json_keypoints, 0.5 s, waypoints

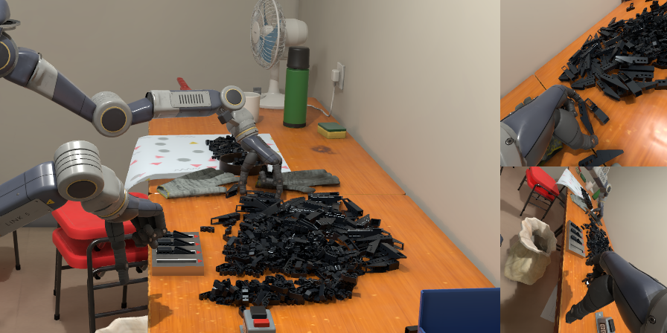R 405 -319 844, 26 3 -97, 41 90 14, 72, tips 15 -12 123, 16 105 124, 6 43 74, -9 40 67, -21 39 59. L 691 270 765, -11 -22 -97, -91 42 1, 48, tips 15 -3 124, 15 -90 125, 6 -43 74, -10 -40 66, -21 -39 59. Base. Camera 413 -1566 1377, 13 95 -28, 99 -12 4
{"right": {"points": [373.7, -323.1, 959.4, 386.1, -360.7, 837.2, 423.3, -278.0, 849.8], "thumb": [15.1, -12.3, 123.0], "index": [15.5, 105.5, 123.8], "middle": [5.9, 43.2, 74.1], "ring": [-9.4, 40.1, 66.6], "little": [-21.0, 39.4, 59.3]}, "left": {"points": [704.2, 295.8, 881.4, 659.7, 284.0, 765.4, 721.8, 255.2, 764.7], "thumb": [15.3, -3.4, 124.0], "index": [15.1, -90.4, 125.1], "middle": [6.3, -43.4, 74.1], "ring": [-10.1, -40.0, 65.9], "little": [-21.1, -39.0, 59.4]}, "base": [0.0, 0.0, 0.000]}

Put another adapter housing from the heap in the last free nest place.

{"right": {"points": [373.7, -323.8, 959.1, 386.0, -361.7, 836.9, 423.4, -278.6, 849.5], "thumb": [14.9, -11.9, 123.1], "index": [15.7, 105.6, 124.2], "middle": [5.9, 43.2, 74.0], "ring": [-9.5, 40.2, 66.6], "little": [-20.9, 39.5, 59.3]}, "left": {"points": [704.6, 296.5, 889.6, 667.8, 281.1, 773.5, 714.5, 259.1, 773.1], "thumb": [15.3, -11.4, 125.0], "index": [15.0, -82.6, 125.3], "middle": [6.3, -43.5, 68.7], "ring": [-10.0, -40.0, 60.4], "little": [-20.4, -40.1, 55.1]}, "base": [-0.3, -0.1, 0.000]}
